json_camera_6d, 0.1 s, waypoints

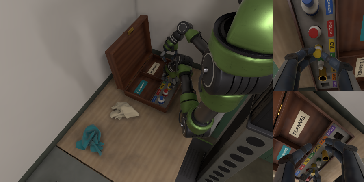R 213 -206 1242, 4 61 79, 98 -16 8, 34, tips 0 -26 145, 12 25 146, -12 25 147. L 204 -44 1171, 9 62 78, -71 -51 48, 9, tips 0 14 144, 12 -16 147, -12 -10 146. Base. Camera 983, -3 -61 -79
{"right": {"position": [0.213, -0.206, 1.242], "rotation": [-0.178, -0.772, 0.610, 0.983, -0.165, 0.078], "gripper": 0.034, "thumb": [0.000, -0.026, 0.145], "index": [0.012, 0.025, 0.146], "middle": [-0.012, 0.025, 0.147]}, "left": {"position": [0.204, -0.044, 1.171], "rotation": [-0.698, 0.597, -0.396, -0.711, -0.511, 0.483], "gripper": 0.009, "thumb": [0.000, 0.014, 0.144], "index": [0.012, -0.016, 0.147], "middle": [-0.012, -0.010, 0.146]}, "base": [0.000, 0.000, 0.000]}

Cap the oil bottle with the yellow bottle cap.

{"right": {"position": [0.213, -0.206, 1.242], "rotation": [-0.178, -0.772, 0.610, 0.983, -0.165, 0.078], "gripper": 0.034, "thumb": [0.000, -0.025, 0.145], "index": [0.012, 0.025, 0.146], "middle": [-0.012, 0.026, 0.147]}, "left": {"position": [0.204, -0.043, 1.172], "rotation": [-0.687, 0.604, -0.404, -0.722, -0.506, 0.472], "gripper": 0.031, "thumb": [0.000, 0.025, 0.144], "index": [0.012, -0.026, 0.146], "middle": [-0.012, -0.024, 0.146]}, "base": [0.000, 0.000, 0.000]}
